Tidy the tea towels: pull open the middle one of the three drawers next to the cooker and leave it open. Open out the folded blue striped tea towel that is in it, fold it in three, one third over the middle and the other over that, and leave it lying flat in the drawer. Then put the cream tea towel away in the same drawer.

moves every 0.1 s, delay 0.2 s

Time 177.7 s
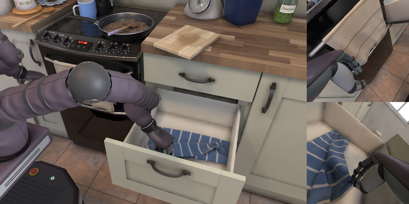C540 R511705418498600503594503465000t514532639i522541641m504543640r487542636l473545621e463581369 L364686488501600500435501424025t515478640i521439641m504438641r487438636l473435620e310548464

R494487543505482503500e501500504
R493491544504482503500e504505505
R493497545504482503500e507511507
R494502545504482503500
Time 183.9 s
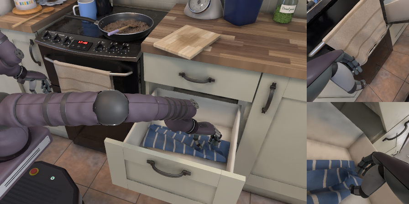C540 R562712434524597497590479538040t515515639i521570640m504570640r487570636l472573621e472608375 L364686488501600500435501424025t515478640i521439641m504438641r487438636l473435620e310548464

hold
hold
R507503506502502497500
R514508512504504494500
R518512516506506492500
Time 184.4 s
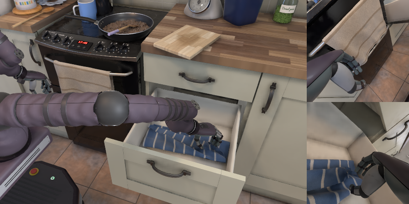C540 R563712434525597497590478538040t515515639i521570640m504570640r487570636l472573621e473609375 L364686488501600500435501424025t515478640i521439641m504438641r487438636l473435620e310548464

R518513515506506492500
R514512512505505493500
R509511507
R505510504
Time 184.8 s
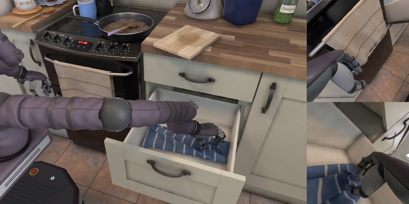C540 R568716438531595501590470532040t515515639i521570640m504570640r487570636l472573621e474616377 L364686488501600500435501424025t515478640i521439641m504438641r487438636l473435620e310548464

R502510502
R501511501
R500511501
hold
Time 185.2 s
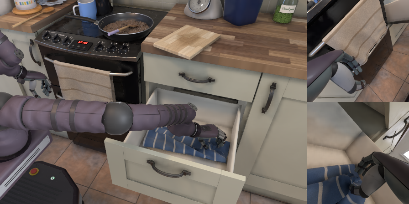C540 R570720440534594502590467530040t515515639i521570640m504570640r487570636l472573621e474621379 L364686488501600500435501424025t515478640i521439641m504438641r487438636l473435620e310548464

hold
hold
hold
R502500502
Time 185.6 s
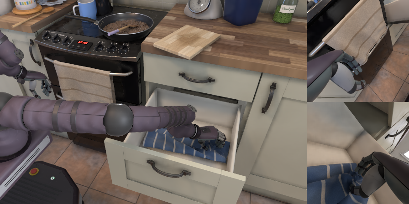C540 R571722440534594502590467530040t515515639i521570640m504570640r487570636l472573621e474624380 L364686488501600500435501424025t515478640i521439641m504438641r487438636l473435620e310548464

R505500508t501499500
R509499513
R511499517
R511499518
R511499518
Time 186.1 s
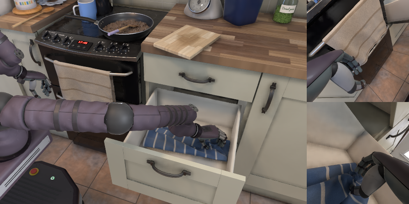C540 R572722443534594502590467530041t515514639i521570640m504570640r487570636l472573621e474625383 L364686488501600500435501424025t515478640i521439641m504438641r487438636l473435620e310548464

R510498515
hold
hold
hold
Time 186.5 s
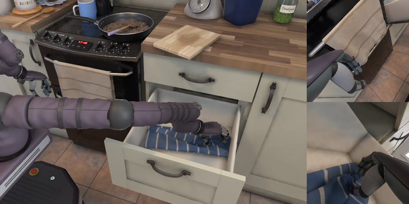C540 R576722448534594502590467530041t515514639i521570640m504570640r487570636l472573621e474628391 L364686488501600500435501424025t515478640i521439641m504438641r487438636l473435620e310548464

Rt501500501
hold
hold
Rt501501500
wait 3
R499499499
R496499494
R493499489
